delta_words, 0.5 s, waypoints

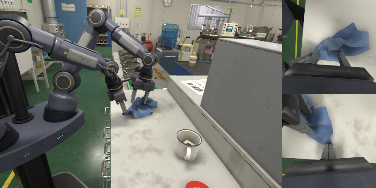R -56 405 657, 30 95 9, 30 0 -95, 2. L 12 395 736, -19 98 -8, 90 21 38, 58. Camera 456, 3 43 90, 100 -6 0

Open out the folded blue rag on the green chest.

R right 0 close 1 L right 7 up 30 away 30 tipaway 4 ccw 17 tipright 4
